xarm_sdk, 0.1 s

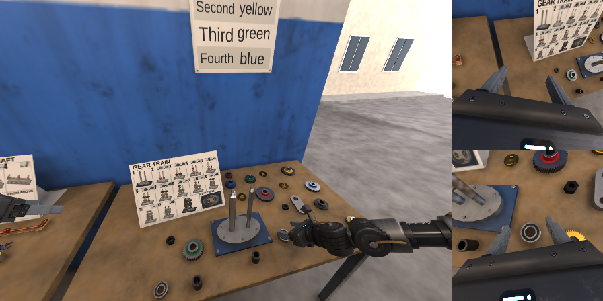R 471 -348 842, 66 24 -71, 34 -94 0, 72. L 509 412 1116, 59 -26 -77, -40 -92 0, 80. Base. Head -11 30. Camera 139 -18 1452, 85 -17 -50, -20 -98 0
right.set_servo_cartesian([470.7, -348.5, 842.2, 179.9, -45.0, 19.9])
right.set_gripper_position(556)
left.set_servo_cartesian([509.3, 412.3, 1116.0, 179.9, -39.9, -23.6])
left.set_gripper_position(618)
base.move(0.0, 0.0, 0.0)
head.move(-11.4, 29.9)

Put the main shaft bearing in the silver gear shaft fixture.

right.set_servo_cartesian([470.8, -348.5, 836.2, 179.9, -44.9, 20.0])
left.set_servo_cartesian([509.4, 412.2, 1115.9, 179.9, -39.9, -23.6])
